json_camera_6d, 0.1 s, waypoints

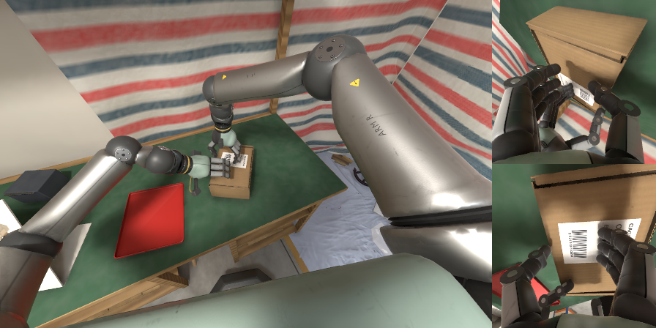R -88 -35 702, -4 63 77, 99 12 -4, 70, tips 0 -44 145, 23 42 147, 0 43 146, -23 43 146. L -95 28 630, 61 17 78, -79 16 59, 40, tips 0 30 145, 23 -28 147, 0 -28 147, -23 -28 147. Base. Head -10 50. Camera 1352, 0 -64 -77
{"right": {"position": [-0.088, -0.035, 0.702], "rotation": [0.120, -0.763, 0.635, 0.992, 0.120, -0.043], "gripper": 0.070, "thumb": [0.000, -0.044, 0.145], "index": [0.023, 0.042, 0.147], "middle": [0.000, 0.043, 0.146], "ring": [-0.023, 0.043, 0.146]}, "left": {"position": [-0.095, 0.028, 0.630], "rotation": [0.029, 0.972, -0.232, -0.793, 0.164, 0.587], "gripper": 0.040, "thumb": [0.000, 0.030, 0.145], "index": [0.023, -0.028, 0.147], "middle": [0.000, -0.028, 0.147], "ring": [-0.023, -0.028, 0.147]}, "base": [0.000, 0.000, 0.000], "head": [-0.173, 0.873]}

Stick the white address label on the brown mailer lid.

{"right": {"position": [-0.094, -0.033, 0.705], "rotation": [0.118, -0.763, 0.636, 0.991, 0.132, -0.025], "gripper": 0.069, "thumb": [0.000, -0.045, 0.145], "index": [0.023, 0.040, 0.147], "middle": [0.000, 0.043, 0.147], "ring": [-0.023, 0.039, 0.147]}, "left": {"position": [-0.095, 0.033, 0.634], "rotation": [0.034, 0.971, -0.237, -0.788, 0.172, 0.591], "gripper": 0.051, "thumb": [0.000, 0.041, 0.146], "index": [0.023, -0.028, 0.147], "middle": [0.000, -0.028, 0.147], "ring": [-0.023, -0.028, 0.147]}, "base": [0.000, 0.000, 0.000], "head": [-0.183, 0.875]}
